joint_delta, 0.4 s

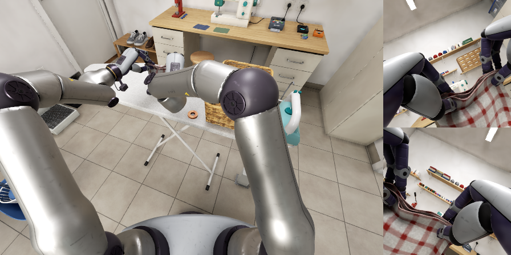R joints -40 49 85 51 -58 -51, 672 70 1055, 80 1 -59, 59 -5 80, 2, tips 17 40 138, 23 58 139, 5 58 139, -12 52 133. L joints 7 34 104 -60 -51 28, 687 176 1057, 59 -56 -58, -53 28 -80, 0, tips 17 -39 137, 23 -56 138, 6 -56 139, -12 -53 134. Camera 44 -1 1436, 61 0 -79, -1 -100 0

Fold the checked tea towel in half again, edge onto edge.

R471530609465381607498t506545476i498473487m500485492r501495498 L534499620538398384499t505458478i498528486m500514491r500500500
